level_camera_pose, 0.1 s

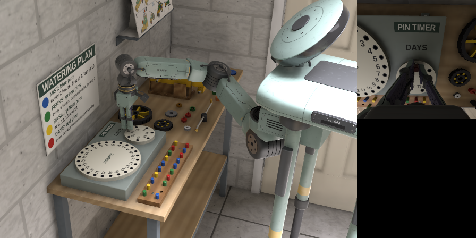R -178 947 1569, 0 100 0, 31 0 95, 10. Base. Camera 1045, 1 51 86, 100 -2 0
R456737642500600500531500595010 B500500500

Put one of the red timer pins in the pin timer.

R456739642500600500531500595000
